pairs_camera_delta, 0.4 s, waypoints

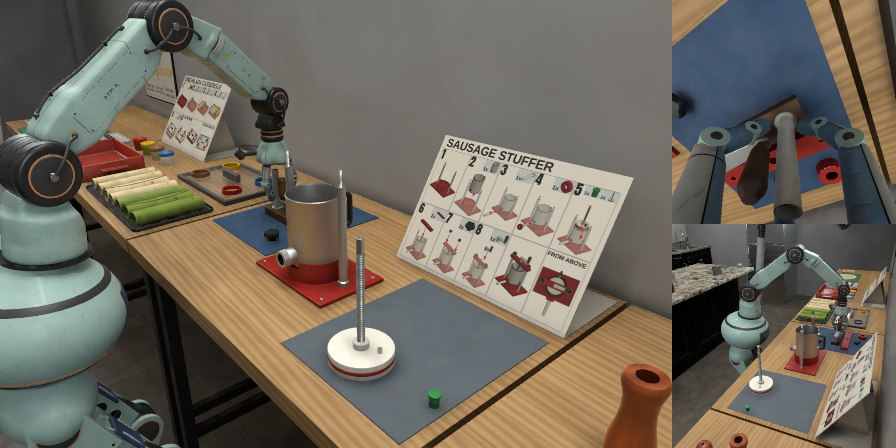R -164 -86 1468, 3 92 39, 37 -37 85, 36, tips 0 -26 147, 22 13 146, -22 13 146. Base. Camera 566, -3 -92 -40

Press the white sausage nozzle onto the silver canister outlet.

position x=+0 y=+0 z=+0 grip=-34 thumb thumb_x=+0 thumb_y=+11 thumb_z=+0 index index_x=-13 index_y=-8 index_z=+0 middle middle_x=+13 middle_y=-8 middle_z=+0 | base forward=+0 left=+0 turn_left=+0.0
